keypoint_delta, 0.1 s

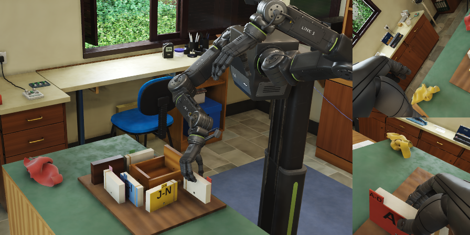R 95 845 1493, 28 91 -30, -72 0 -69, 19, tips 13 21 105, 17 53 105, 3 52 105, -11 50 102, -23 48 92. L 167 407 1307, 0 100 0, 97 0 25, 81, tips 13 10 103, 18 -89 104, 3 -90 105, -11 -90 102, -24 -88 86. Base. Camera 1835, 1 38 92, 100 -3 0

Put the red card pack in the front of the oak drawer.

R497440506489499490510499510t501519494i500489496m500496498r500498499l501499500 L500500500 B500500500
